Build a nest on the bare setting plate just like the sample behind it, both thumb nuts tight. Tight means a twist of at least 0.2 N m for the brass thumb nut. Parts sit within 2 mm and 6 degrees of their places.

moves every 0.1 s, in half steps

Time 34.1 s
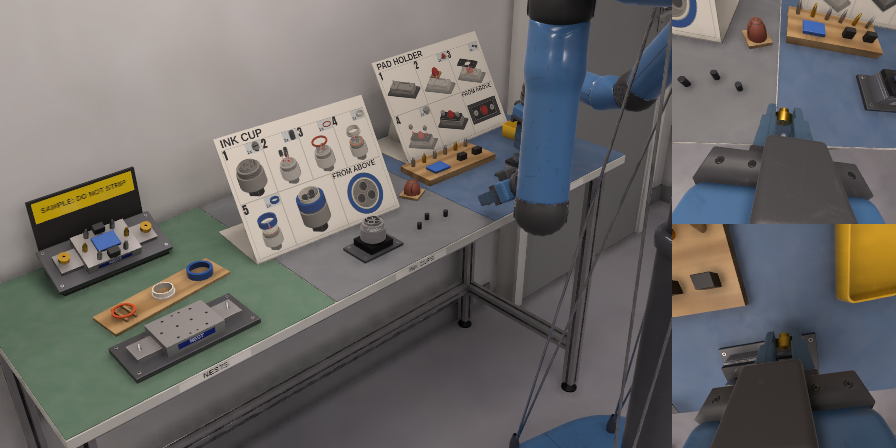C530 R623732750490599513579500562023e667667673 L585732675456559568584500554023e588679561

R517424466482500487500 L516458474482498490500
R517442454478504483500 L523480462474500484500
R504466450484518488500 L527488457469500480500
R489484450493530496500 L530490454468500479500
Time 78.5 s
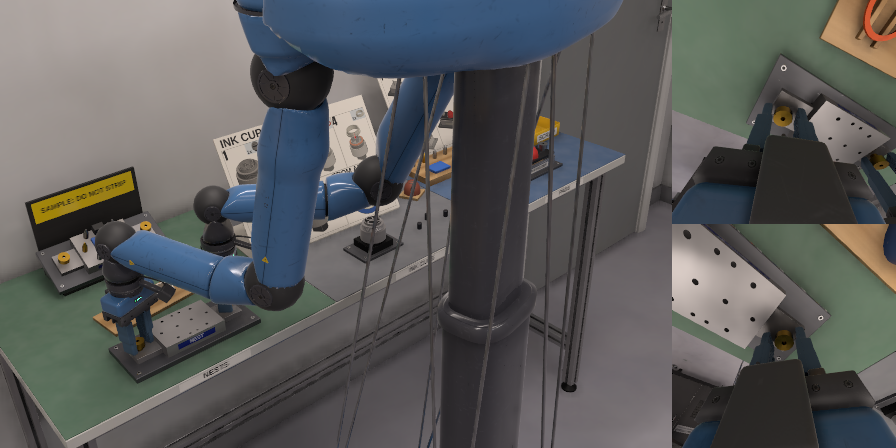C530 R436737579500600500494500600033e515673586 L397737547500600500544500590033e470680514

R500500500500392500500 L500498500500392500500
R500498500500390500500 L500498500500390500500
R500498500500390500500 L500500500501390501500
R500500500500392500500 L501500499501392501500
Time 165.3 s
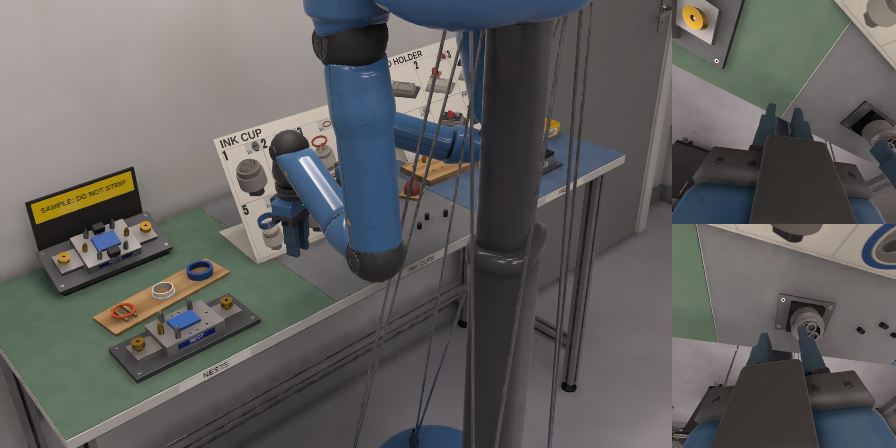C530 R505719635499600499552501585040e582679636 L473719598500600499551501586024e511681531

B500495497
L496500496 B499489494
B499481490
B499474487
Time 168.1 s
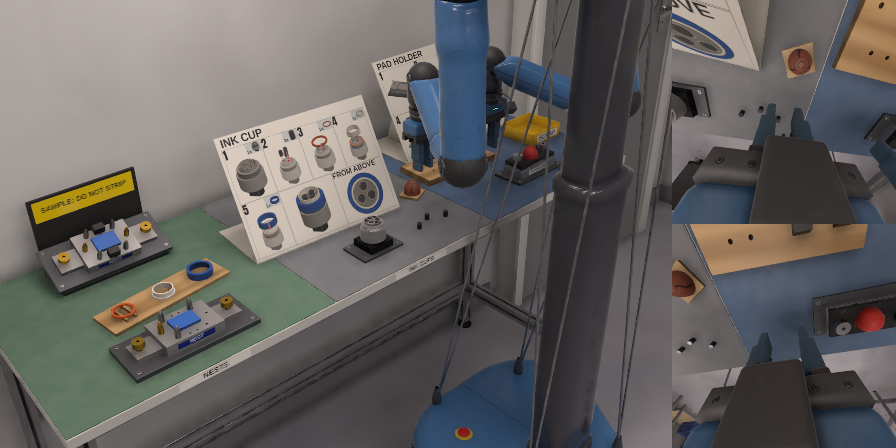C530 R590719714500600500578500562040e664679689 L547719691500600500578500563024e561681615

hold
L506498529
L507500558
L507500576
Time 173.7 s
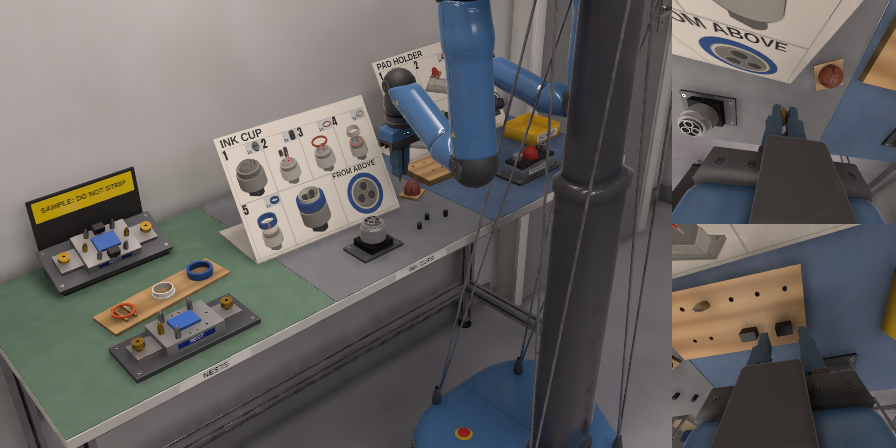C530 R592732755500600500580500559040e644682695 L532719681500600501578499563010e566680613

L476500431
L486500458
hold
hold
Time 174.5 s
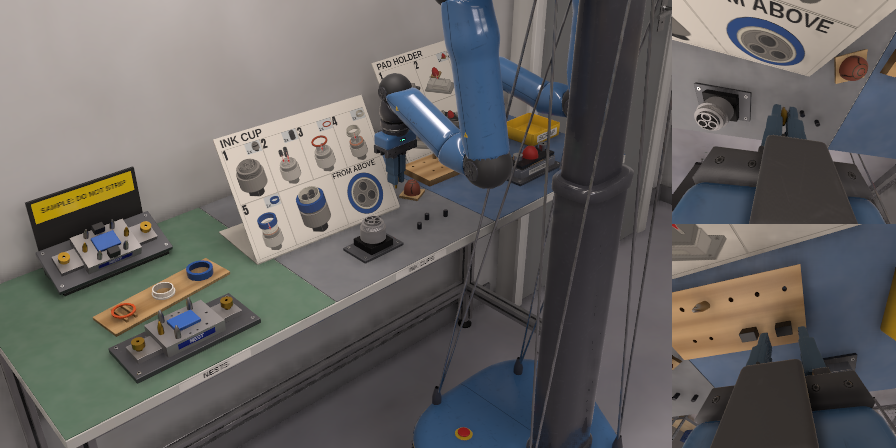C530 R592732755500600500580500559040e644682695 L529719674500600500578500563010e572678608

R499524501
R499526501
R499524501
R500518500
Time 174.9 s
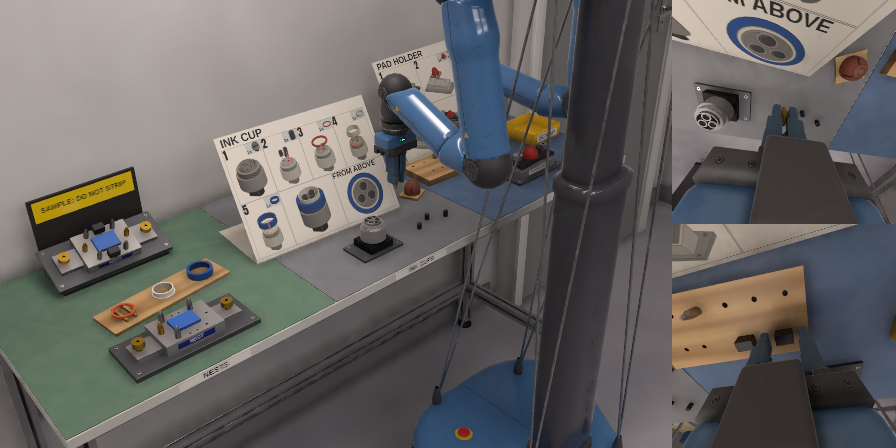C530 R592737755500600500581500559040e644682695 L529719674500600500578500563010e572678608

R500508500
hold
hold
R500500500500500500460
hold
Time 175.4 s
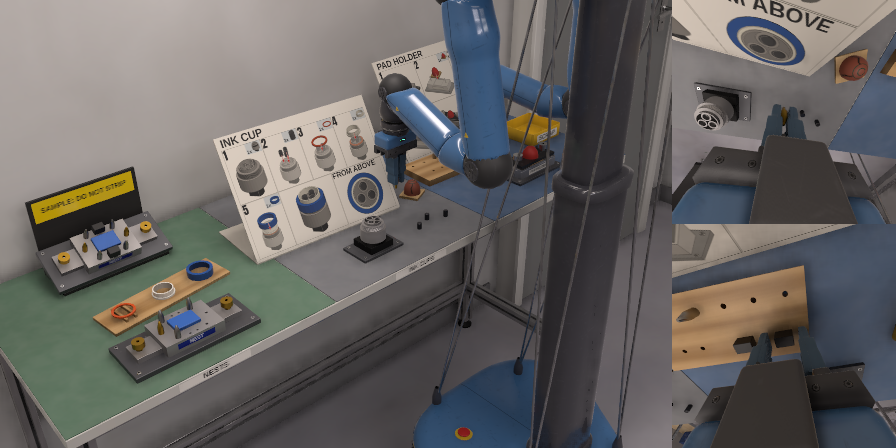C530 R592738755500600500581500559040e644682695 L529719673500600500578500563010e572678608

hold
hold
hold
hold
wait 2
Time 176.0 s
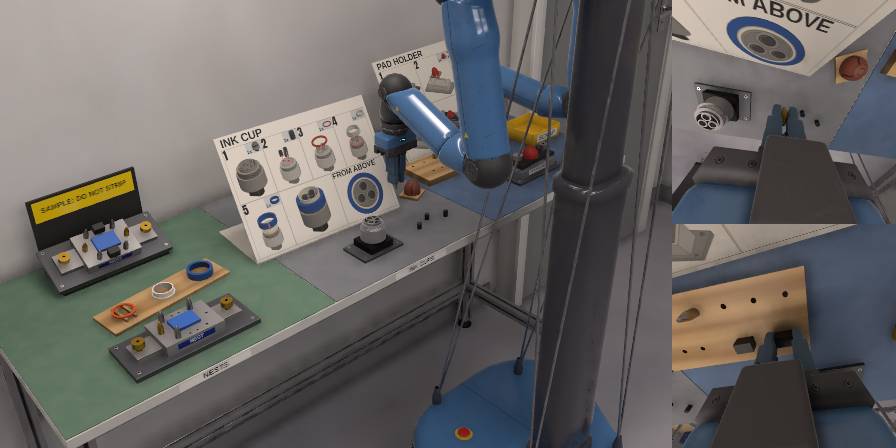C530 R592738755500600500580500559025e644682695 L529719673500600500578500563010e572678608

R500470500 L522500509500514500500
R500440497 L542500519500528500500
R498420487 L551498521500534500500
R494414471 L554498524500536497500
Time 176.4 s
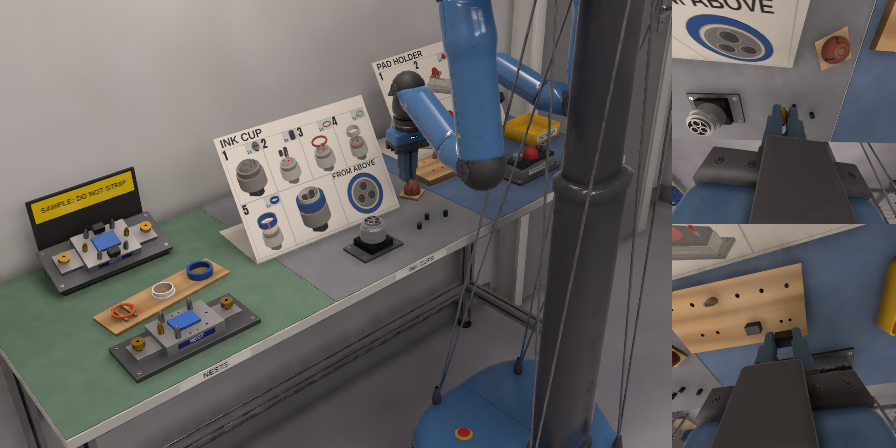C530 R591725753499600500581500559025e644682695 L538719677499600500589501545010e569678606

R487440440499498499500 L555500522500536497500
R481474408499496499500 L554500524501536499500
R477492394 L552500523501534499500
R477498394499496501500 L548500519500530500500
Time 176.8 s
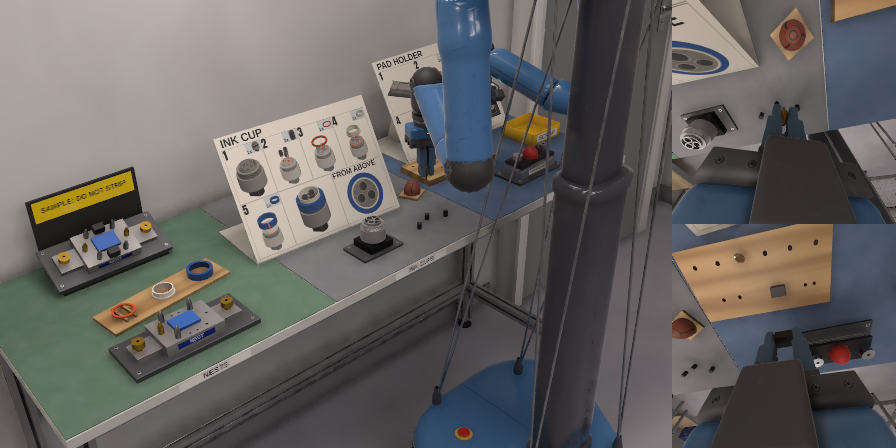C530 R588719737500600501580499561025e650681691 L548719682500600500597500523010e563678606

R481500408 L530500511500518500500
R486500426497498500500
R492500458
hold
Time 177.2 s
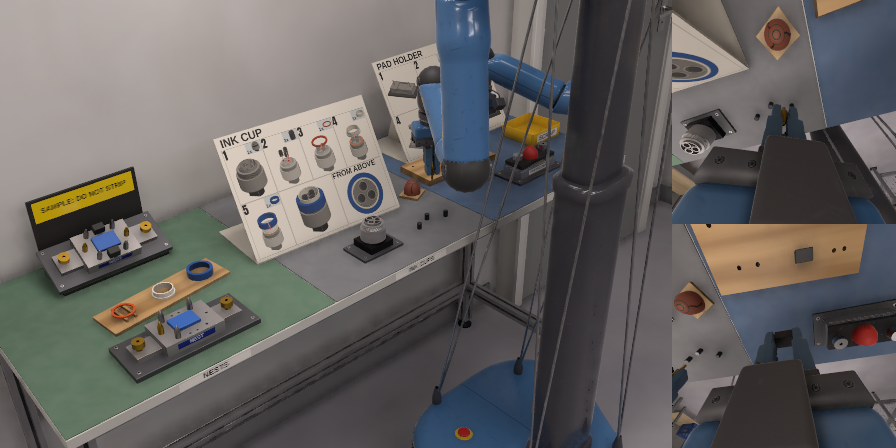C530 R585718721500600500578500562025e656681691 L552719684500600500599500515010e561679606

hold
hold
hold
B498503502
B495507504
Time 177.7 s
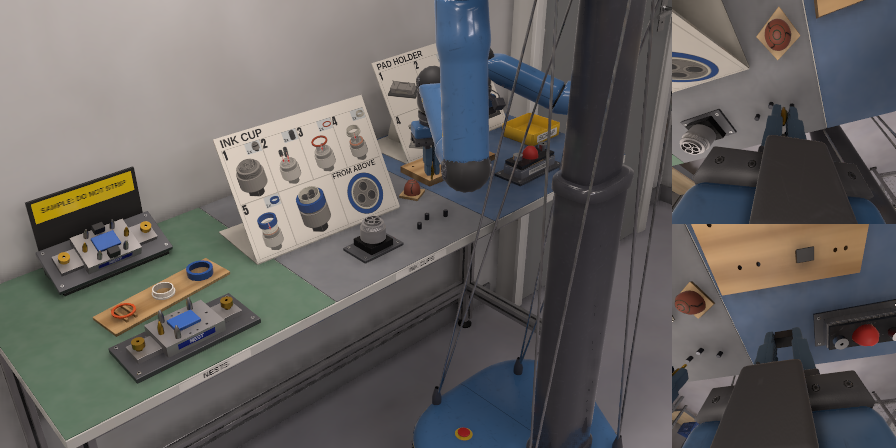C530 R585719721500600499578500562025e656681691 L552719683500600500599500516010e561679606

B492512507
B489517510
B486522512
B483526515
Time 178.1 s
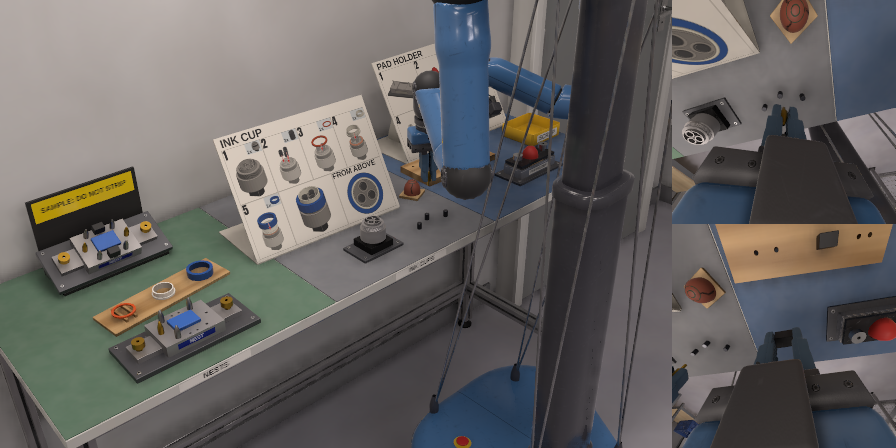C530 R580719712500600499576500564025e652681684 L548719674500600500598500518010e559679596

B480529517
B478533519
B477535521
R500500497 B475537522
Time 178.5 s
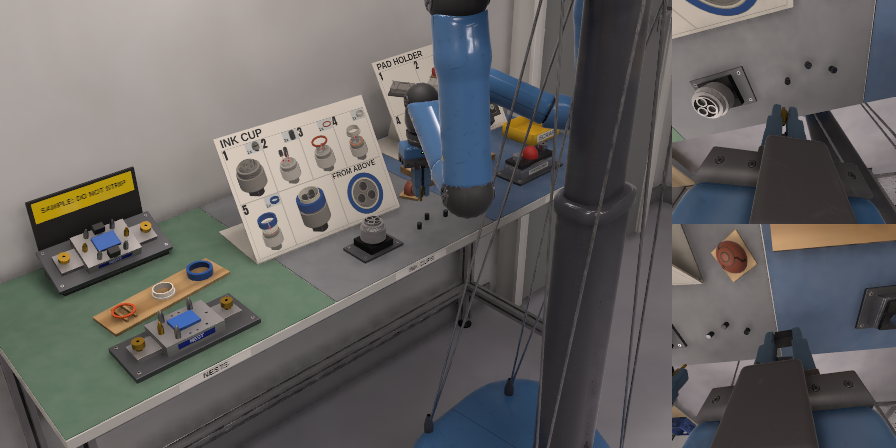C530 R571719693500600499573500569025e644681670 L542719653500600500597500524010e557679577

B473539523
B473540524
B473540524
B473540524
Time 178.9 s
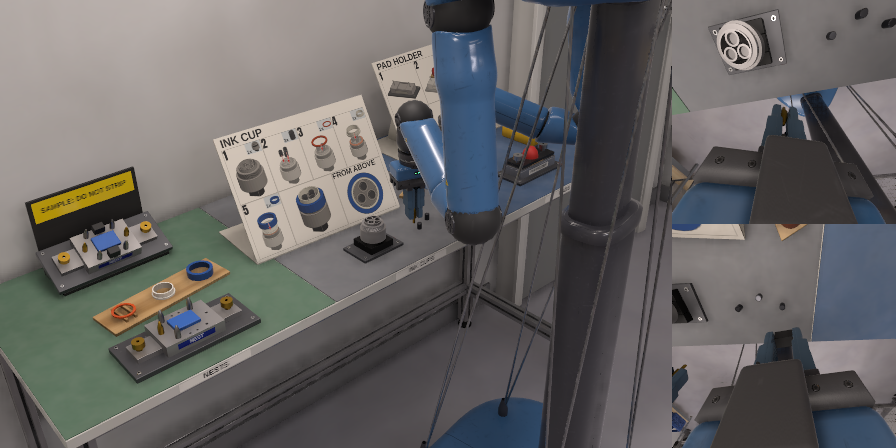C530 R563719672500600500568500573025e637681652 L536719631500600500595500530010e557679552

B474539523
B475537522
B476535521
B478533519
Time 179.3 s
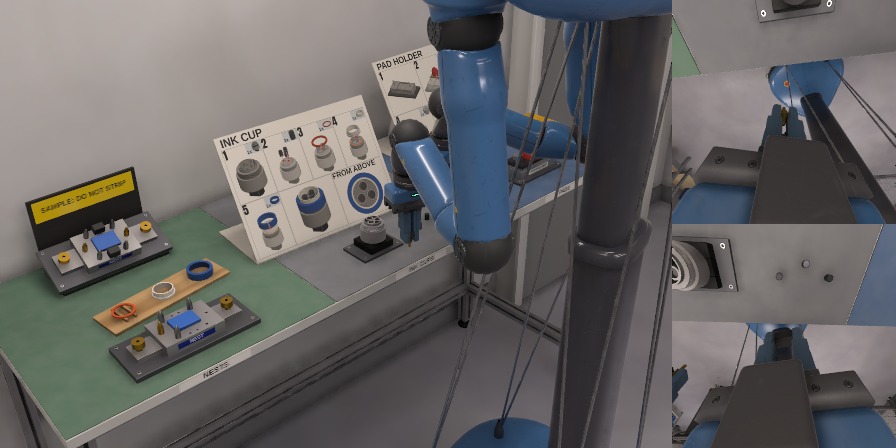C530 R555719646500600500562500578025e631681634 L532719603500600500593500538010e558679529

B481530517
B483526515
B485521513
B488517510
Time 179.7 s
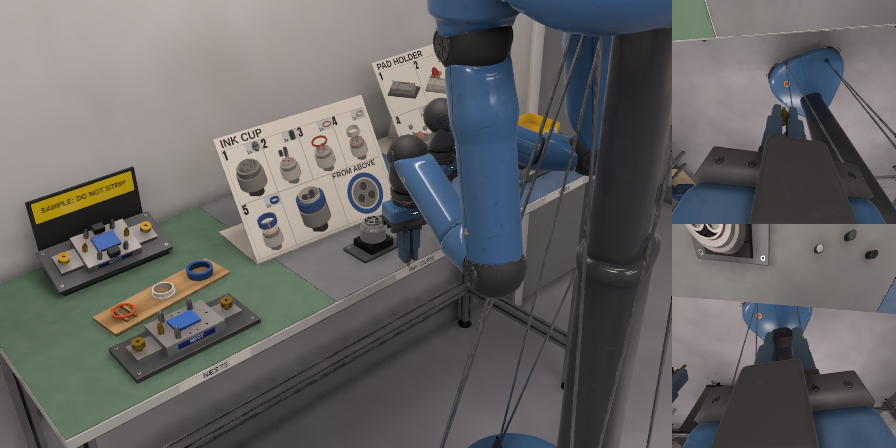C530 R551719630500600500558500581025e627681621 L530719585500600500591500542010e559679514

B492513507
B495508505
B499503502
B504503502
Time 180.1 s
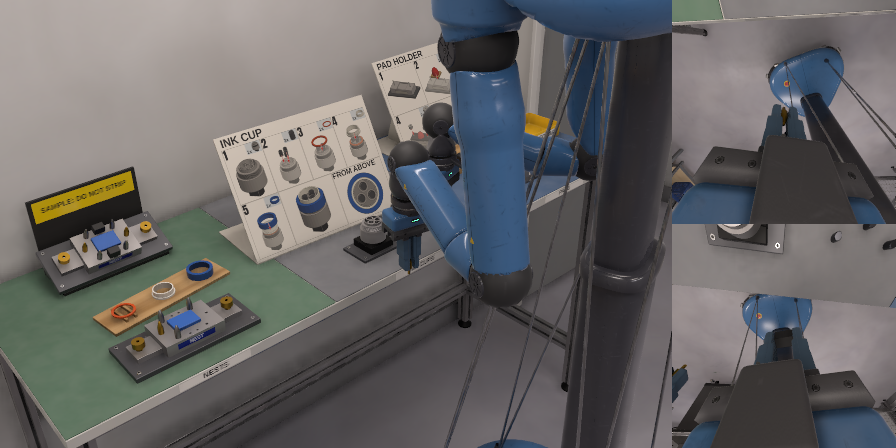C530 R550719625500600500557500582025e626681617 L529719579500600500590500543010e560679508

B509507505
B515513508
B521518511
B526522514
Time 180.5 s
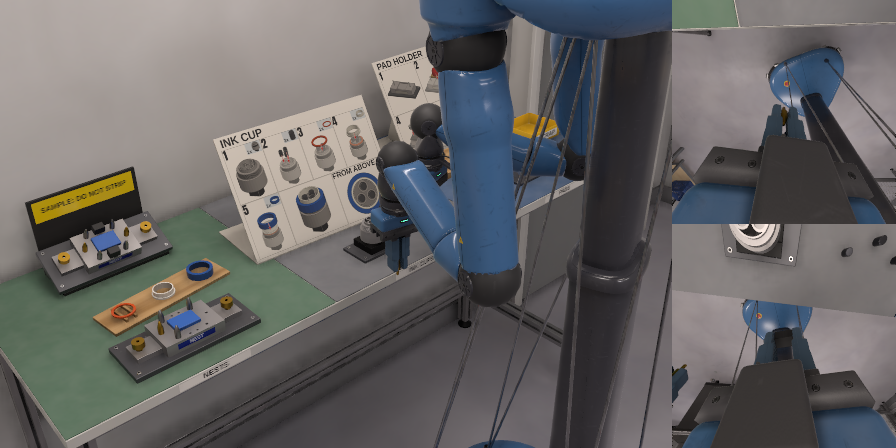C530 R541719624500600499555501584025e617681617 L522719578499600500589501545010e553679507

B530526516
B534530518
B537532520
B539533521
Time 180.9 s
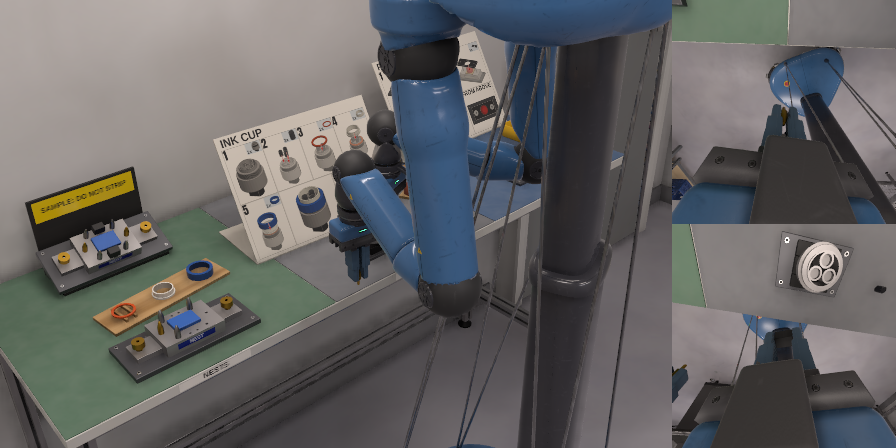C530 R518719618500600500550500586025e595681616 L501719571500600500586500550010e537679502

B540535522
B540536523
B540535522
B539534521
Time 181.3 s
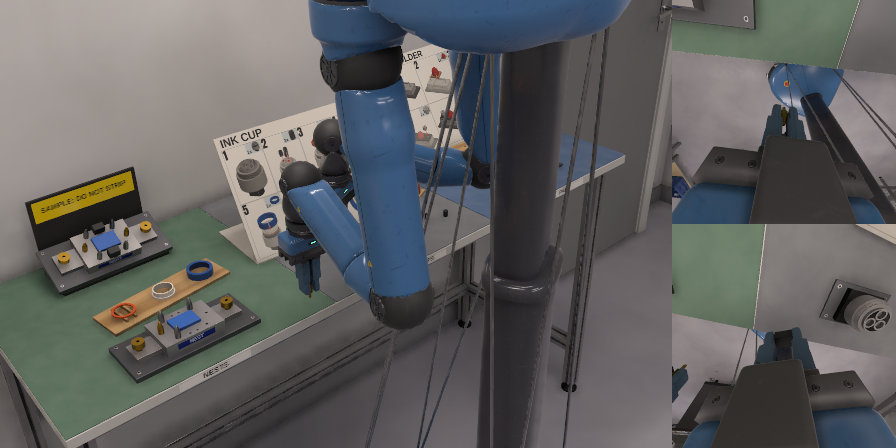C530 R490719609500600500544500590025e568681612 L477719561500600500583500556010e518679495

B537532520
L501498501 B533529518
B529525516
B525521514
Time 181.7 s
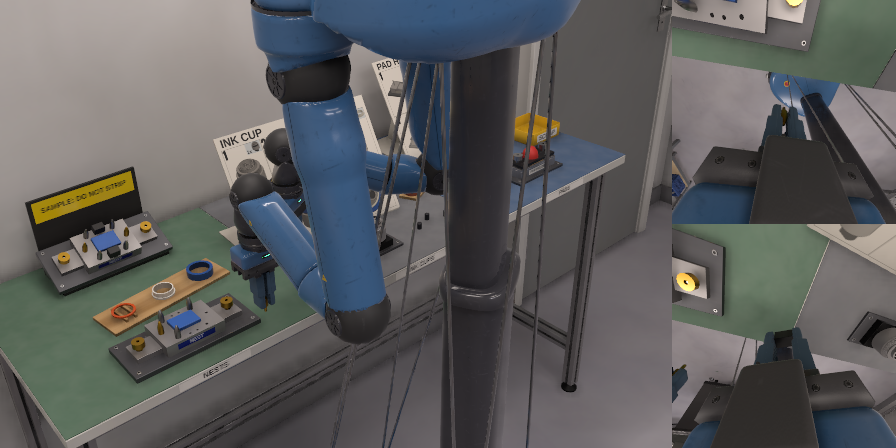C530 R468719600501600500539500592025e545681608 L457719552500600500579500561010e502679488

B520517511
B514513508
B508507505
hold
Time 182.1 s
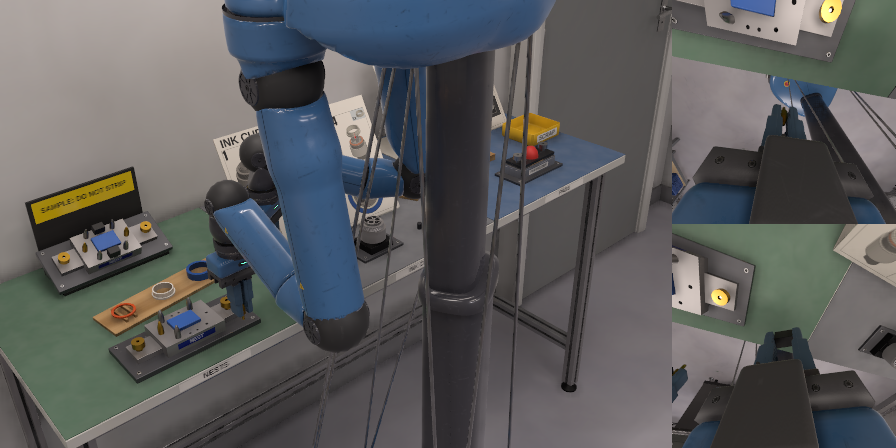C530 R458719595501600500537500593025e535681606 L448719547500600500578500563010e495679485

hold
L492498515
L476498527
L462500533
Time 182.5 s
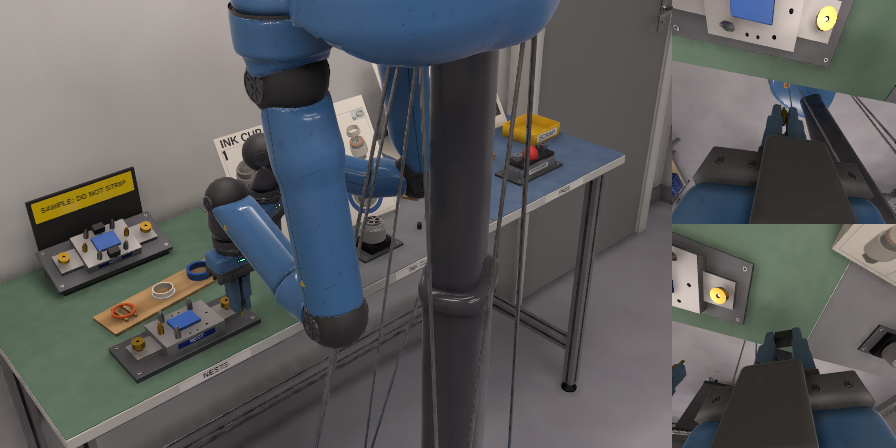C530 R459719596500600500537500593025e535681606 L447718550499600500578500563010e493680488

L454500539
L447502547
L445506553
L451512552
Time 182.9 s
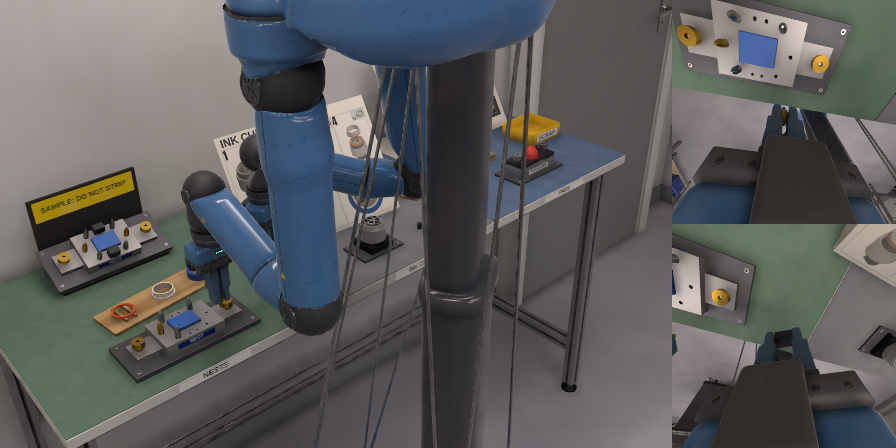C530 R458719596500600500537500593025e535681606 L435720560500600500578500563010e484682500

L456518546
L462524536
L470526527
L480526520
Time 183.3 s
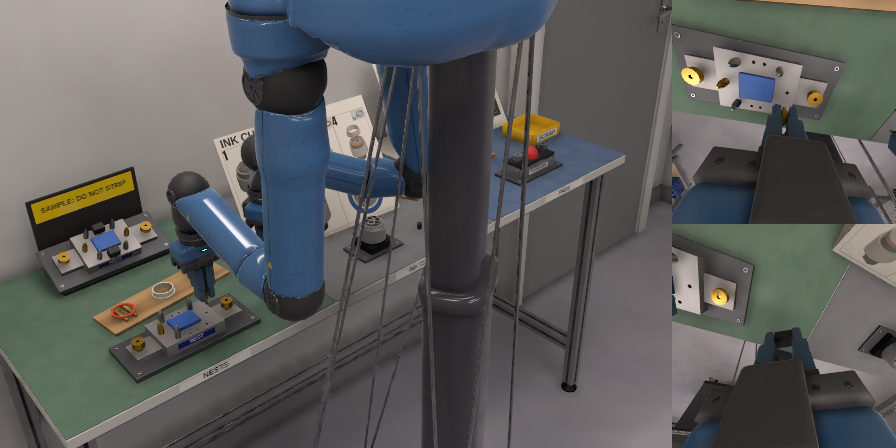C530 R459719596500600500537500593025e535681606 L427725569500600500578500563010e477681509

L487524512
L495516506
L500510503
L501508501
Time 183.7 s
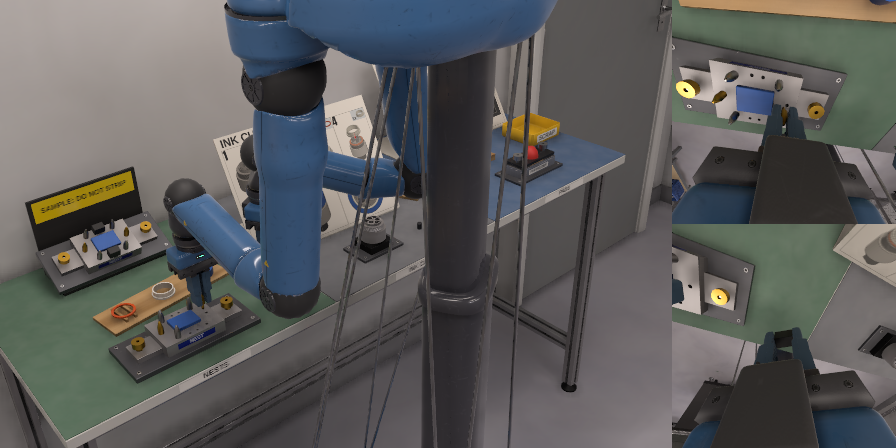C530 R459719596500600500537500593025e535681606 L425729570500600500578500563010e476681510

L500504500
hold
hold
hold
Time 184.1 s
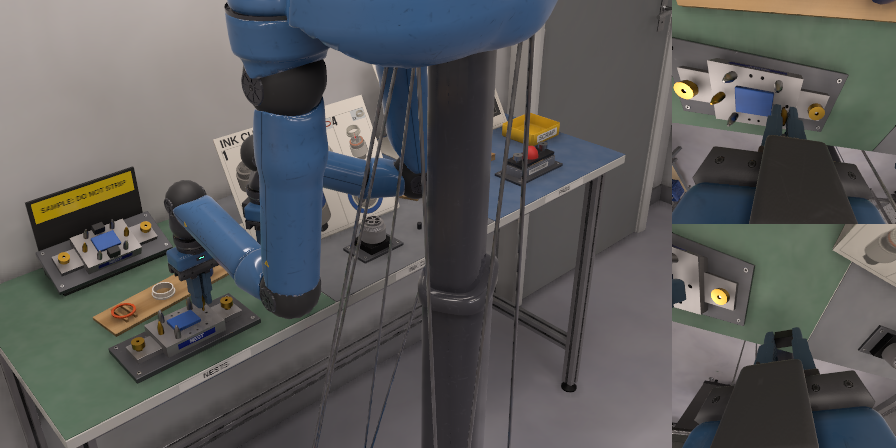C530 R459719596500600500537500593025e535681606 L425730570500600500578500563010e476681510

L503500500
L506502503
L504504504
L503504503
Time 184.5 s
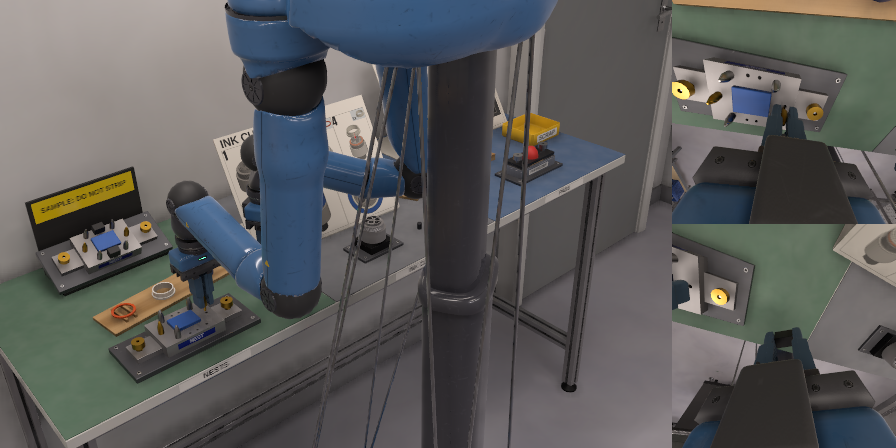C530 R459719596500600500537500593025e535681606 L426730571500600500578500563010e476681510

L501506501
L501508499
L501510499
L500510500
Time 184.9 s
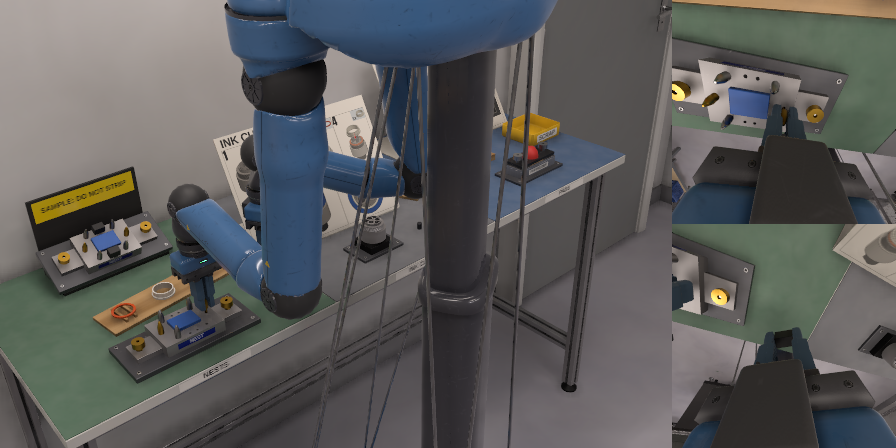C530 R459719596500600500537500593025e535681606 L426732571500600500578500563010e477681509

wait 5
L497498500
hold
hold
L499510499
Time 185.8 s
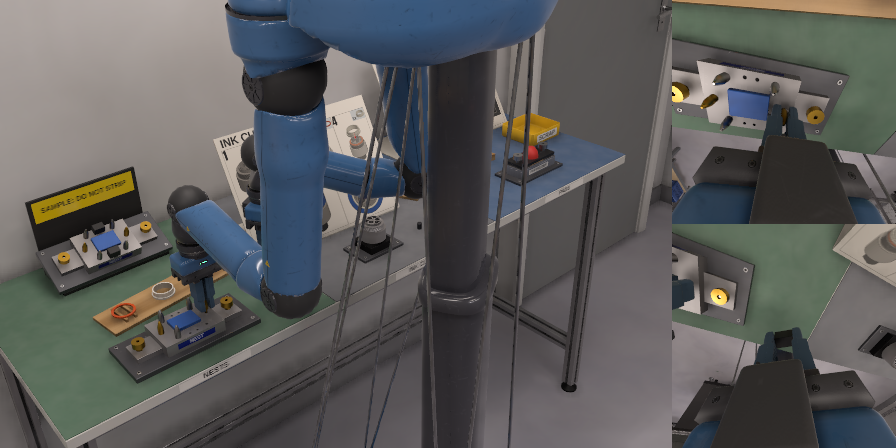C530 R459719596500600500537500593025e535681606 L426733571500600500578500563010e476681510

L499518499500500500510
L499514499500500500507
hold
hold
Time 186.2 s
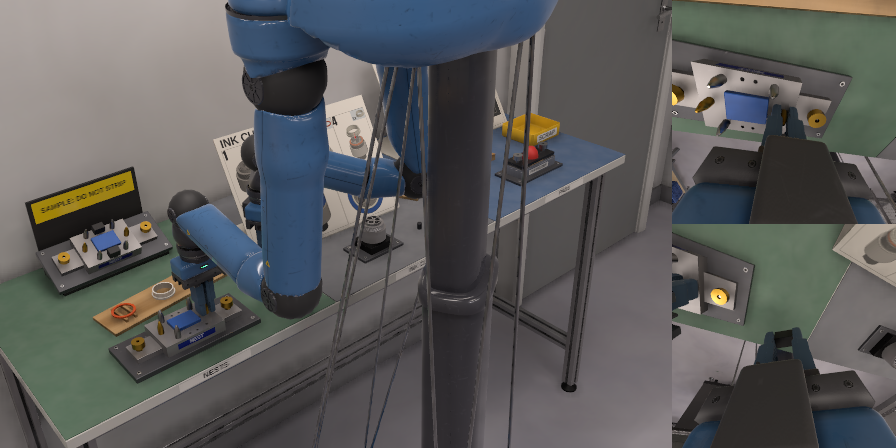C530 R459719596500600500537500593025e535680606 L426735571500600500578500563010e477681509

hold
hold
L500496500
L500474500
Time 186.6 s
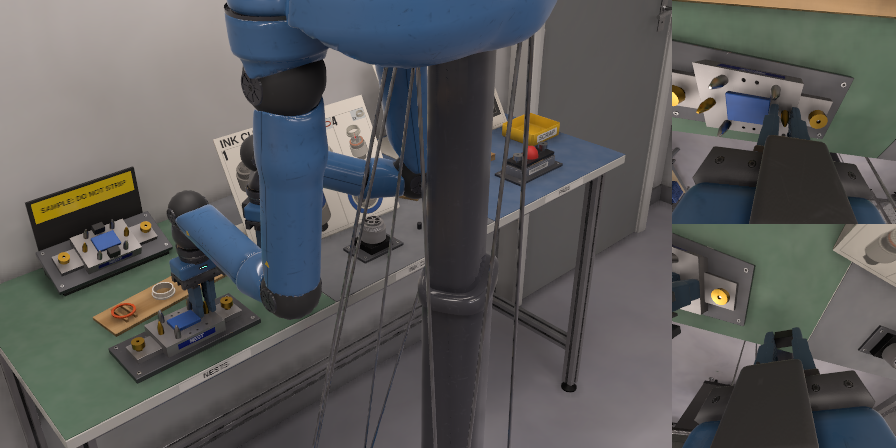C530 R459719596500600500537500593025e535681606 L426735571500600500578500563017e477681509

R499500499500502500500 L501450499
R484500491500512500500 L504432487500498500500
R465500482500522500500 L505428470500492500500
R448500475500526500500 L509452441499480499500
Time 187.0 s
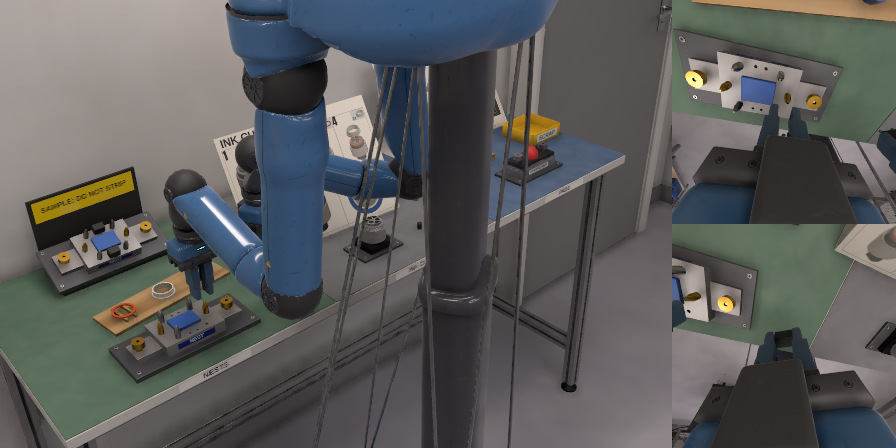C530 R456719595500600500543500591025e531681605 L426723569500600500577500564017e477681509

R436500467500526500500 L515480414499470499500
R426498460500526500500 L519496401500466500500
R417498458500528500500 L520500397500464500500
R413498457500528500500 L521500398499464499500
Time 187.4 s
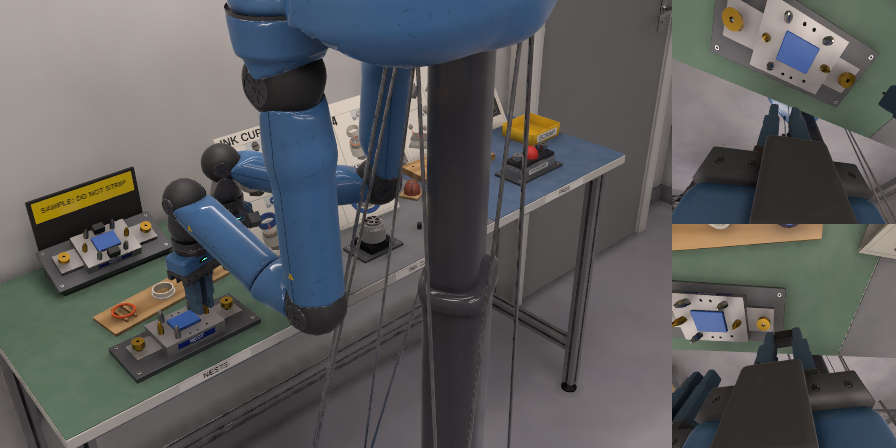C530 R439719586501600500562499578025e514681602 L430719547500600501558499582017e489681497

R413500457499528501500 L521500401497466500500
R413504457500526503500 L516502413497470500500
R414510458500524503500 L513502431500476500500
R429520466499516501500 L508500461500486500500
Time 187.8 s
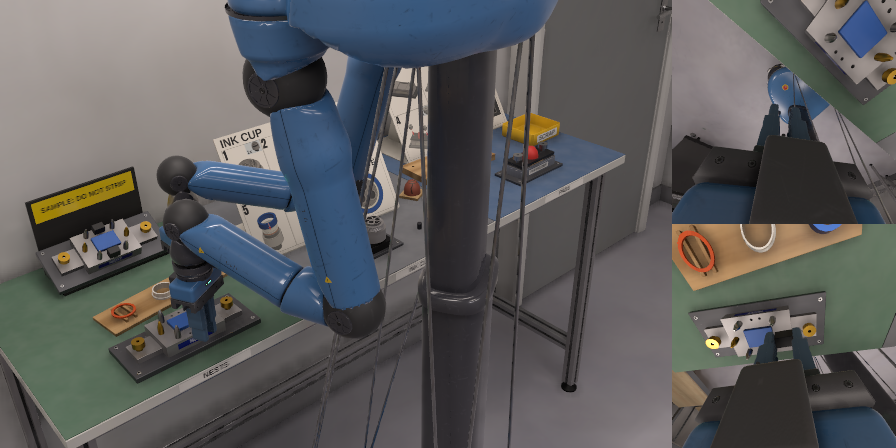C530 R420720576500600500577499564025e495678597 L434719529500600501538499592017e503679492

R448528475
R465532482
R475532489
R488526495
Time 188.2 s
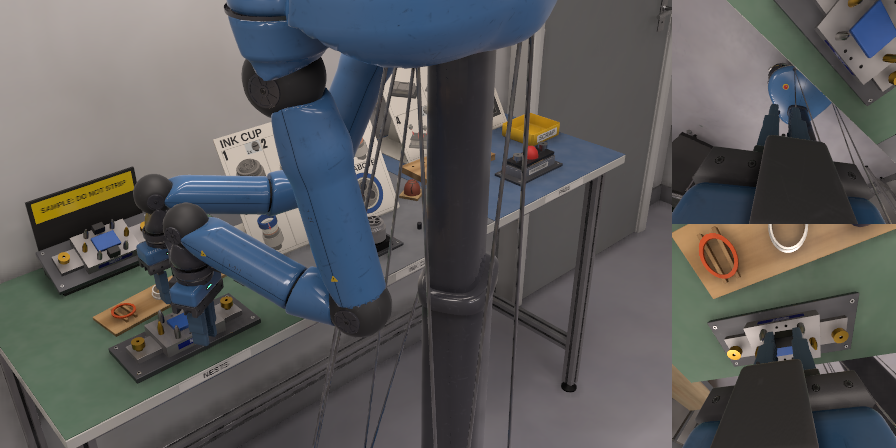C530 R410727571501600500579500562025e487675594 L434719527500600500536500593017e504678492

R497516497
R501508499
R501504501
R500502500
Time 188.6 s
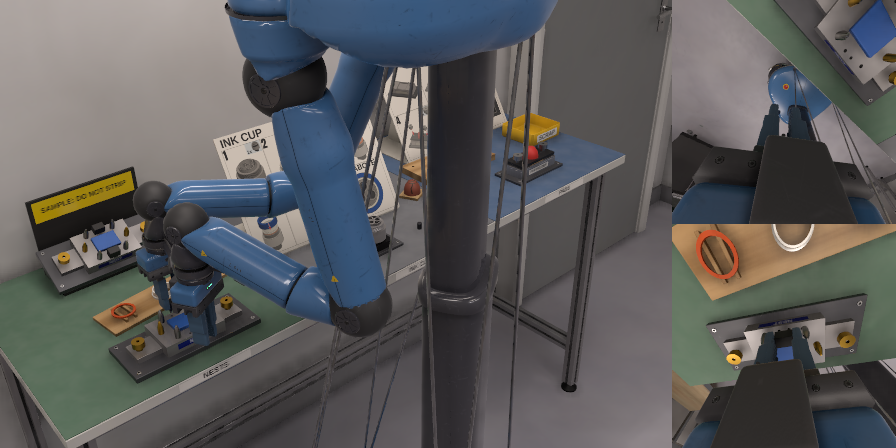C530 R410729571500600500578500562025e487674594 L434719527500600500536500593017e504678492

hold
R500500500 L500500500
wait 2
R500500500
R500504497
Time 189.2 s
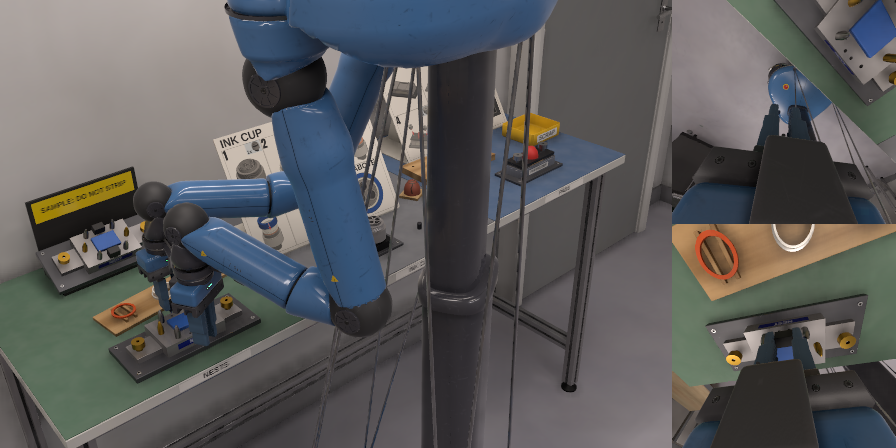C530 R410730571500600500578500562025e487674594 L434719527500600500536500593017e504678492

R500506497
R500508500
R500508500
R501510501
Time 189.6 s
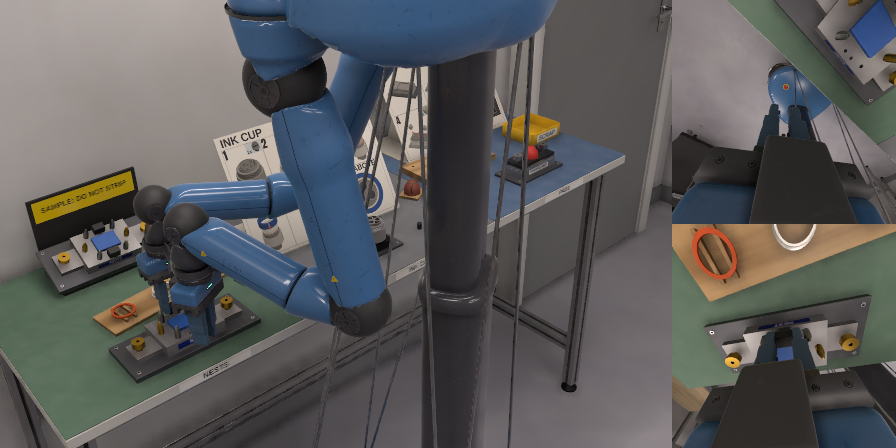C530 R410732571500600500578500562025e486674594 L434719527500600500536500593017e504678492

hold
R500504500
hold
hold
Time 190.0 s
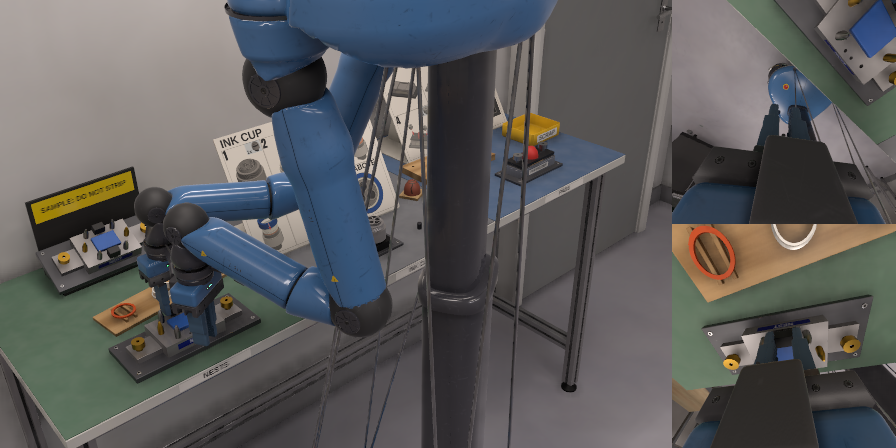C530 R410733571500600500578500562025e487675594 L434719527500600500536500593017e504678492

hold
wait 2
R499498499
hold
hold
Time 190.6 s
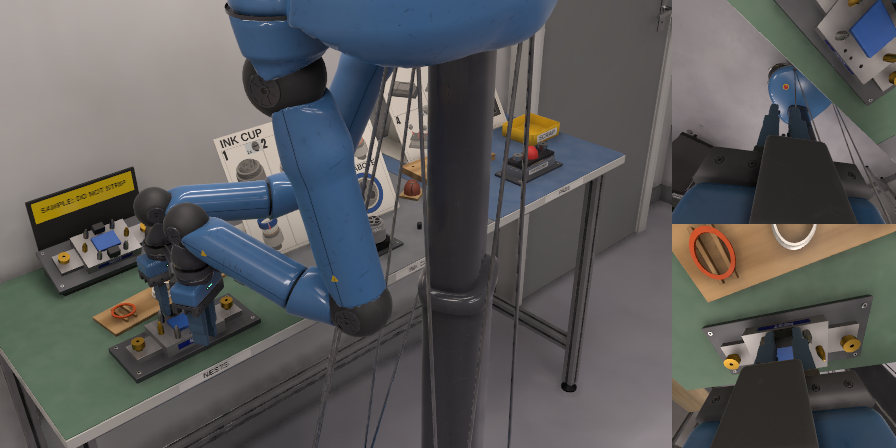C530 R410733571500600500578500562025e486674594 L434719527500600500536500593017e504678492

R500504500
R500508500500498500510
R500506500500500500505
hold
